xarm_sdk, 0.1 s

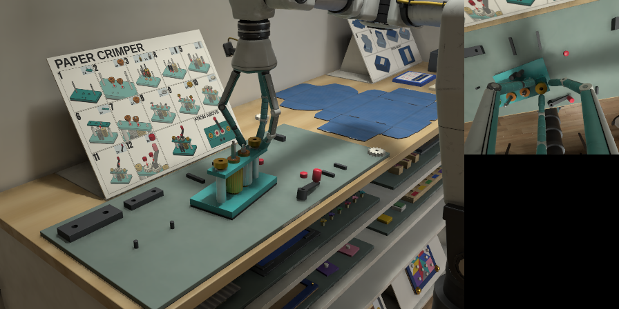R 457 -10 108, -2 0 -100, -64 -77 2, 34, tips 0 -24 200, 20 12 199, -20 12 200. Base. Camera -152 692 485, 63 -66 -40, -72 -69 -1
arm.set_servo_cartesian([456.6, -10.2, 107.7, 179.1, 1.0, -39.7])
arm.set_gripper_position(165)
arm.move_thumb(0.0, -23.6, 199.6)
arm.move_index(19.9, 11.8, 199.3)
arm.move_middle(-20.2, 11.7, 199.9)
base.move(0.0, 0.0, 0.0)

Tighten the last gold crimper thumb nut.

arm.set_servo_cartesian([456.7, -10.4, 107.9, 179.1, 1.1, -40.2])
arm.set_gripper_position(149)
arm.move_thumb(0.0, -20.6, 199.6)
arm.move_index(17.9, 10.8, 199.3)
arm.move_middle(-17.2, 9.7, 199.9)
base.move(0.0, -0.1, 0.0)
